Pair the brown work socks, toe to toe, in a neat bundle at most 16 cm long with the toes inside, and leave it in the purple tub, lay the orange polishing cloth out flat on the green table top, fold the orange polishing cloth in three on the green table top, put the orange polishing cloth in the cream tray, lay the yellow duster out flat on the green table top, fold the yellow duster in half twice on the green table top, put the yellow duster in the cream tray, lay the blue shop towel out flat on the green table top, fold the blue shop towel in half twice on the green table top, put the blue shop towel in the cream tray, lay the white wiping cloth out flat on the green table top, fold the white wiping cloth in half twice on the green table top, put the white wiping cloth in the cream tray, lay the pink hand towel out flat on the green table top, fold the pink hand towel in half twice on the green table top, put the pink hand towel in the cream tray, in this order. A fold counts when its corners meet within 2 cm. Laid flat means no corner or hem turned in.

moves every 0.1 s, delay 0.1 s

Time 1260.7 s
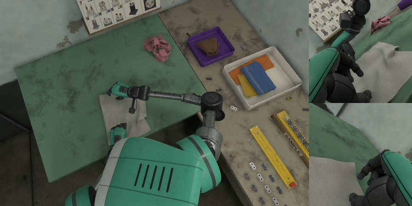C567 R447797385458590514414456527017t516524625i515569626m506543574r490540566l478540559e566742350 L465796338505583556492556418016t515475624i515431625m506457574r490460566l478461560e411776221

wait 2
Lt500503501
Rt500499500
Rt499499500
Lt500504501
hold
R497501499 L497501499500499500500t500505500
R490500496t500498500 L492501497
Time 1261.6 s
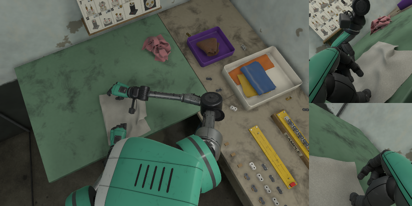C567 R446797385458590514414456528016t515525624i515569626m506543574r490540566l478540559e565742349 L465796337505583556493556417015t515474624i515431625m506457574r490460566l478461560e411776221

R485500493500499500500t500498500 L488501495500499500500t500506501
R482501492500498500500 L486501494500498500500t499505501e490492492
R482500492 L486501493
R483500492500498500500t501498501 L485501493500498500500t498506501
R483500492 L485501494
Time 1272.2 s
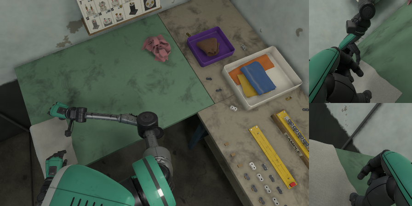C567 R373797356458590513414456526016t515525624i515569626m506543574r490540566l478540559e496750329 L397792303499583556501556417017t515476624i515431625m506457574r490460566l478461560e357752182

L510507503
Rt500497501 L503506501
L500506500e501503500
L500505500
hold
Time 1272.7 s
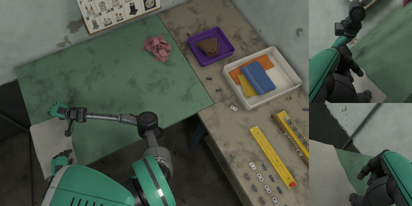C567 R373797356458590513414456525016t515525624i515569626m506543574r490540566l478540559e496750329 L400796303501583556500556417017t515476624i515431625m506457574r490460566l478461560e359756183

L500501500
hold
hold
hold
R492501497 L493500497500499500500t500500501
R484501493500499500500 L486500493
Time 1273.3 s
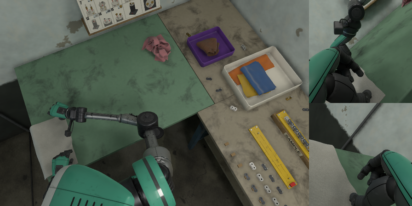C567 R373797356458590513414456526017t515525624i515569626m506543574r490540566l478540559e495750329 L400796303501583556500556417016t515475624i515431625m506457574r490460566l478461560e359755182

R479502490 L482500491
R480502491500499500500 L482500492500499500500t499501500
R482501492500499500500 L483500493e494485493
R484501494t502497501e484496497 L486500494500499500500
R486501495500499500500 L488500495500499500500
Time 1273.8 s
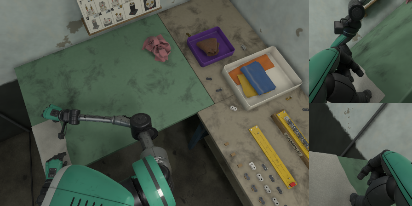C567 R364797351458590512413456524017t514524624i515569626m506543574r490540566l478540559e486750327 L391796299500583556501556417016t515475624i515431625m506457574r490460566l478461560e356747178

R488501495 L490500495
R492502496500499500500t501497500 L492500496500499500500
R495502497 L495500498e499496499
Rt501497500 L498500500500499500500t500501500
L499500500
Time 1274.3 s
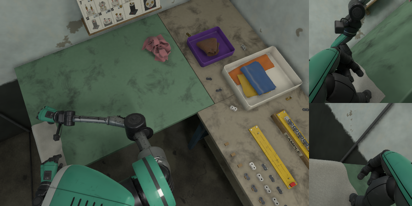C567 R359797349458590511413457523018t515524624i515569626m506543574r490540566l478540559e482748326 L388796297499583556503556417016t515475624i515431625m506457574r490460566l478461560e355744176

Rt501498500
hold
hold
hold
hold
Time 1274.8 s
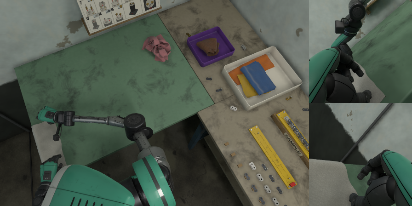C567 R359797349458590511413457523018t515524624i515569626m506543574r490540566l478540559e482748326 L387796297499583556503556417017t515476624i515431625m506457574r490460566l478461560e355744176

Rt501498501
hold
hold
hold
hold
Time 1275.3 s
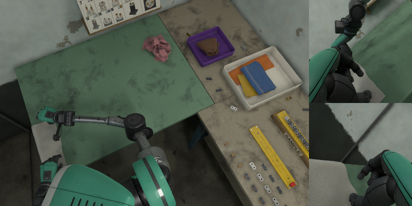C567 R359797349458590511413457523017t515524624i515569626m506543574r490540566l478540559e482748326 L387796297499583556503556417017t515476624i515431625m506457574r490460566l478461560e355744176

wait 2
Rt501498500
R501501501t500498500 L502500501
R505501503 L506500503
R509501506 L510500505500501500500
R512501507500501500500 L513500506
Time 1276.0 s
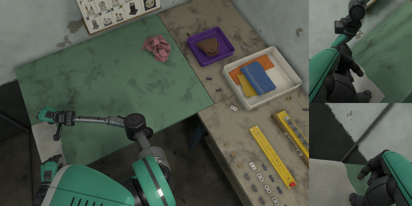C567 R360797350458590511413457523017t516525624i515569626m506543574r490540566l478540559e484748327 L389796298499583556503556417016t515475624i515431625m506457574r490460566l478461560e356746177

R512501507 L513500507500501500500t501501500
R512501507500501500500 L513500507500501500500
R512501507 L513500506500502500500
R513501507500501500500t499497501 L513500506
R513500507 L513500507500501500500
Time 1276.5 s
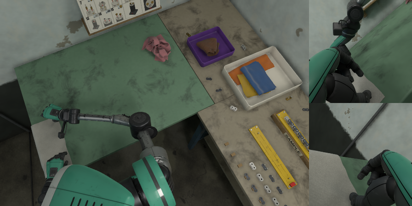C567 R366797353458590512413457524016t516525624i515569626m506543574r490540566l478540559e490749328 L395796301500583556501556417017t515476624i515431625m506457574r490460566l478461560e357752180

R513500508500501500500 L513500508499501500500
R513500507500501500500t498496501 L514500507499502500500
R514501507 L514500507
R514501507500501500500 L515500507500501500500
R515501509 L515500508500501500500e504512511
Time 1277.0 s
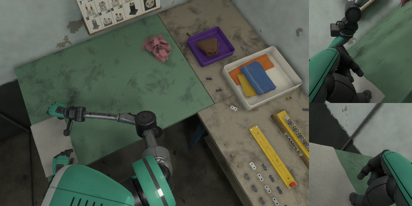C567 R373797357458590513414456525016t515525625i515569626m506543574r490540566l478540559e496749330 L402796305501584555499555416017t515476624i515431625m506457574r490460566l478461560e360758185

R515501508500501500500 L515501508500502500500
R515501509 L515501508t501501501
R514501508500501500500t499495500 L516501508
R515501508500501500500 L516500508500501500500
R515501508500502500500 L516500508500502500500
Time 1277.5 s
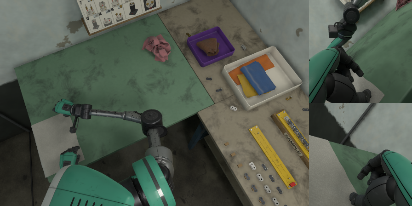C567 R380797361459590513414456527016t515525625i515569626m506543574r490540566l478540559e502748331 L410796309502584555497555416015t515474624i515431625m506457574r490460566l478461560e363765190

R515501508 L516500508
R515501509500501500500 L516500509500501499500
R516501509500501500500 L516500509499502499500
R517501509500502500500 L517500509t501503500
R517501509500502500500t499496500 L518500509500502500500t500503500
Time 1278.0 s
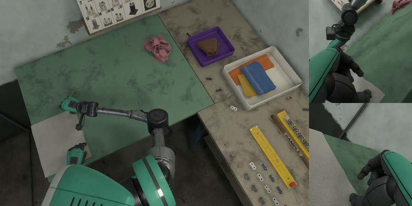C567 R387797365459590515415456529017t515524624i515569626m506543574r490540566l478540559e509747331 L418796313504584554495554416016t515475625i515431625m506457574r490460566l478461560e367771196

R518501509500502500500 L518500509500502500500
R518501509500502500500 L518500509500502500500
R517501510500502500500t499497500 L518500510500502500500
R518501511 L519501510500502500500e509510516
R518501510500502500500t499497501 L519501510500502500500
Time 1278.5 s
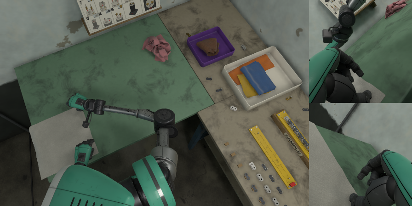C567 R396797369459590516416456532018t515524624i515569626m506543574r490540566l478540559e516746331 L427796318506584554492554416017t515476624i515431625m506457574r490460566l478461560e372776203

R519501510 L520501510500502500500
R519501510500502500500 L520501510
R520500511500502500500 L520501510499502500500t501502500
R520500511500502500500e514490501 L521501511
R521500512500502500500 L521501512500502500500
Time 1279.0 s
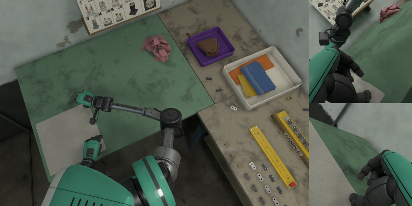C567 R406797375460590517417456535017t515524624i515569626m506543574r490540566l478540559e523744331 L437796322507585553489553416017t514476624i515431625m506457574r490460566l478461560e379781211

R521501511 L521500512500502500500t502503501
R521501511500502500500t499498500 L522500511500502500500
R517501510 L518500509
R510501505 L510501505500501500500
hold
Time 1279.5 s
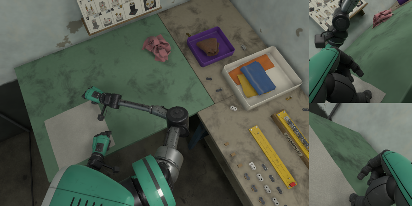C567 R415797380460590519418456537017t515524624i515569626m506543574r490540566l478540559e529740331 L447796328508585552487553416017t515476624i515431625m506457574r490460566l478461560e385783218

hold
hold
R500496500 L499496500
R500492500t500498501 L499492500
R500489500 L499489500t500501500
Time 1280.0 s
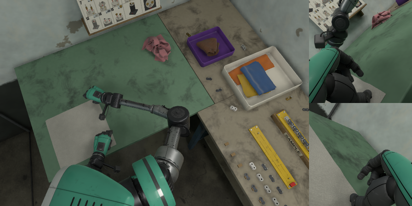C567 R415796380460590519418456537019t514522624i515569626m506543574r490540566l478540559e529739331 L447795328508585552487553416018t516477625i515431625m506457574r490460566l478461560e385783218

R500489499t501502500 L497490499t499499499e495498504
R503489494499501497500 L490490496497499500500
R507490487497502494500 L481492492493498501500t499499500
R512490476496502493500 L471492486490497501500
R517491469496502492500 L463493480490497502500
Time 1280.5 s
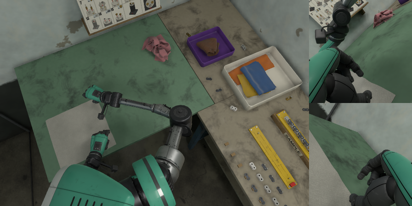C567 R417791376465592517417461540018t515524625i515569626m506543574r490540566l478540559e533737331 L442791325507588547488548413017t515476624i515431625m506457575r490460566l478461560e380781219

R519493464496502492500 L460494478490498501500
R519494464496503492500 L460496478490498501500e467481487
R518498465495502492500 L463498480489498501500
R516500468495502492500 L466499482488498502500
R515501469494502491500 L469501484488499502500
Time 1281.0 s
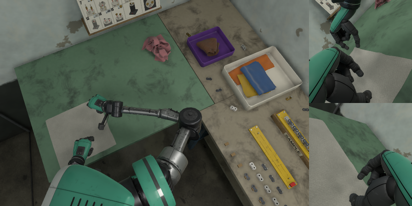C567 R428788359478597512414475545018t515524625i515569626m506543574r490540566l478540559e542735327 L423789314504595531491531406017t515476625i515431625m506457575r490460566l478461560e365773212

R515500469494502491500 L469501484488499502500
R515501468494502491500e505493499 L470501484488499501500
R515503468495502491500 L470502484488498501500
R514505468495502491500 L471503484488499501500
R514506467494501491500 L473504485488499501500
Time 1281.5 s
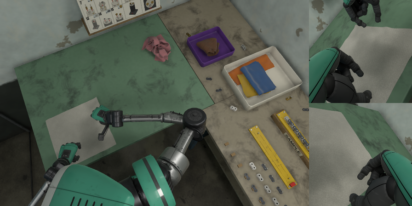C567 R436789343493600504414492550018t515524625i515569626m506543574r490540566l478540559e545733326 L408790305501599511493511401017t515476625i515431625m506457575r490460566l478461560e355764208

R515506467494501491500 L474505485488499501500
R516507466494502491500 L475506485488498501500
R516509466494502491500 L475507485488498502500
R515509468495502492500 L478508486489499501500
R509507480497501494500 L486506491493500501500
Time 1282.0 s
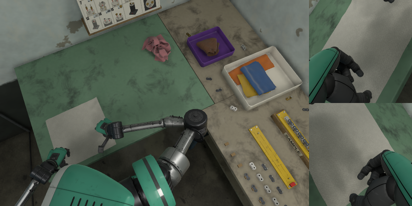C567 R444793326508600494416510553018t515524625i515569626m506543574r490540566l478540559e546734325 L395793297500600491495491401017t515476625i515431625m506457575r490460566l478461560e350756204

R503503492
R500500499
L500499500
hold
R500500500e500496501 L500501500
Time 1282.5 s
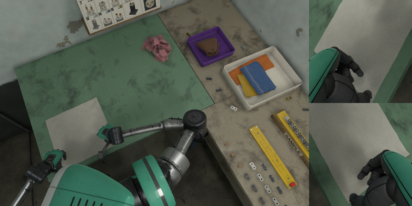C567 R446794322512599493416514553018t515524625i515569626m506543574r490540566l478540559e545735325 L392794295499599487495487401017t515476625i515431625m506457575r490460566l478461560e349755204

R500501500e499494500 Le501496500
Re499492498 Le502492499
Re499490496 Le504488497
Re499487495 Le506486496
Re498486495 Le506485495
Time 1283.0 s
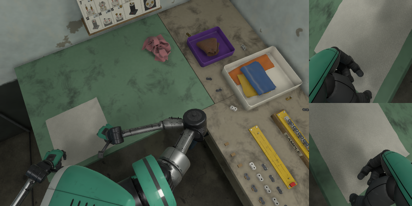C567 R446794322512599493416514553018t515524625i515569626m506543574r490540566l478540559e545730325 L392794295499599486495486401017t515476625i515431625m506457575r490460566l478461560e350751203

Re498486495 Le506485496
Re498488495 Le506486496
R500499500e499489496 L500500500e505488497
R500499500e499492497 L500499500e503491498
hold
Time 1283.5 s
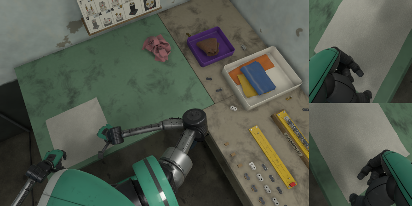C567 R446794322512599493416514553018t515524625i515569626m506543574r490540566l478540559e544724323 L392794295499599486495486401017t515476625i515431625m506457575r490460566l478461560e353744201

hold
L500500500
hold
R500499500
hold
R500501500 L500500499
R500505499 L500503498499500500500
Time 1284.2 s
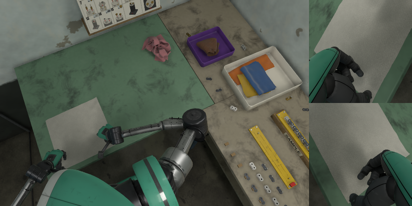C567 R446794322512599493416514553018t515524625i515569626m506543574r490540566l478540559e544724323 L392794295499599487495487401017t515476625i515431625m506457575r490460566l478461560e353744201

R501508498499501500500 L500505497
R500509498 L500507498
R500507499 L500506499
R500505500 L500505500
R500503500 L500503500
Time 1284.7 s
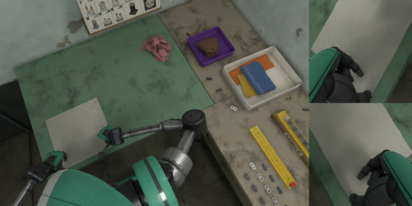C567 R446798322512599492417514554018t515524625i515569626m506543574r490540566l478540559e543726322 L392797294499599486495486401017t515476625i515431625m506457575r490460566l478461560e353744201

hold
R501502499500500500500
R502501497 L501500498
R504501495 L502500495
R505502491i499501500 L504499492
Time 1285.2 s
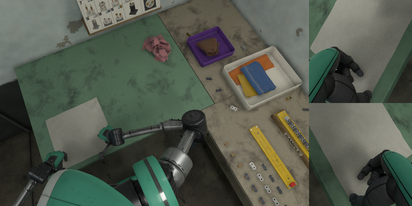C567 R446798321511599492417514554018t515524625i515569625m506543574r490540566l478540559e544726322 L393798293499599486495486401017t515476625i515431625m506457575r490460566l478461560e353744200

R507502487 L505499490
R508502484 L506499487
R509502483i500499500 L507500486
R509502484i501499500 L507500487
R508502486i501498500 L506500488
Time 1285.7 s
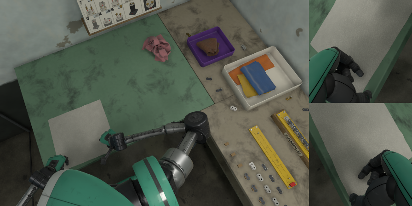C567 R449798315511599492417513554018t515524625i514571625m506543574r490540566l478540559e547727320 L396798288499599486495486401017t515476625i515431625m506457575r490460566l478461560e353742196

R506502489 L505500491
R505502492 L503500494
R503502495
R502501498500500500500 L500499499501500500500
R502499498502500503500i500498500 L500497499504500500500
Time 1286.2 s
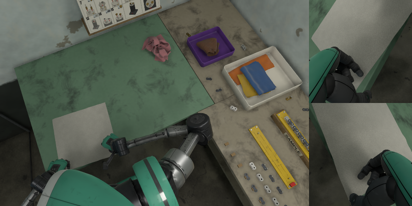C567 R451798311511599492417513554018t515524625i515570625m506543574r490540566l478540559e548727319 L397798284499599486495486401017t515476625i515431625m506457575r490460566l478461560e353741194

R502496498504500506500 L500494498508500500500
R503493497505500508500i500499500 L500492497510500500500
R503493497506500509500i500501500 L501493495511500499500
R504496496508500511500 L500496494513500499500
R506499495509500513500 L499500492516500499500
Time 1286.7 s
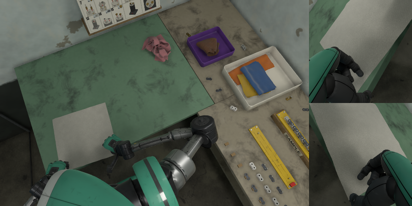C567 R452796311499600500416499554017t515524625i515569626m506543574r490540566l478540559e555725314 L397795284500600501495501400017t515476625i515431625m506457575r490460566l478461560e351733186

R509501494509500514500 L499502490517500499500
R511502494510500515500 L499503487517500499500
R512504493510500515500 L499503487518500499500
R512505493510500515500 L499503487518500498500
R511505494510500514500 L499504488518500498500
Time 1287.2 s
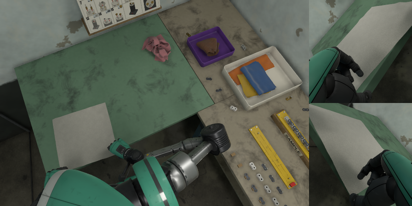C567 R456797308475595516420470552017t515524625i515569626m506543574r490540566l478540559e564723305 L397796279501595530495530405017t515476625i515431625m506457575r490460566l478461560e353724174

R510504494510500514500 L499504489518500499500e545514455
R507504495508500512500 L498504491515500499500
R505504497507500511500 L496508491510499501500e550517467
R503504499506500510500 L496508494509498501500e511504493
R501505500506500509500 L499506498511499500500e480495513
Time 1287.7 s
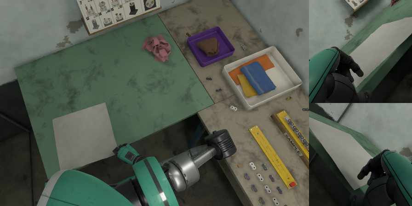C567 R459799306455584529429446546017t515524625i515569626m506543574r490540566l478540559e566724301 L396798275502585552495552415017t515476625i515431625m506457575r490460566l478461560e371729159

R499506500507500509500 L500504501513500498500
R498508500507500510500 L500507502513501498500
R498509500507500511500e490518502 L501508502513501499500
R497508501507500511500 L502507502513500499500
R496506501507500510500 L502506503512500499500
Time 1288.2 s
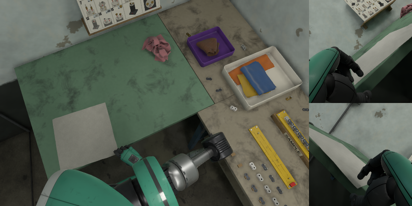C567 R458802307441571538440430539017t515524625i515569626m506543574r490540566l478540559e562732301 L396801276504572570496570428017t515476625i515431625m506457575r490460566l478461560e364732166

R496504501504500507500 L501504504509500499500
R495501502502500503500 L501501505
R495500504 L501500506
R494499505 L500500508
R494500506 L499500509
